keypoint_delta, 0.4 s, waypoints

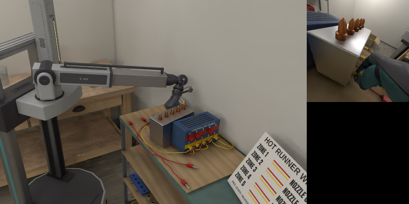R 144 970 1575, 20 95 -24, -77 0 -64, 0, tips 14 45 120, 16 65 123, 7 33 70, -8 29 64, -17 31 56. Base. Camera 1884, 1 48 88, 100 -1 0

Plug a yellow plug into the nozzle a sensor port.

R500499500502501503495501498t499500500i500501500m500500500l501500501 B500500500
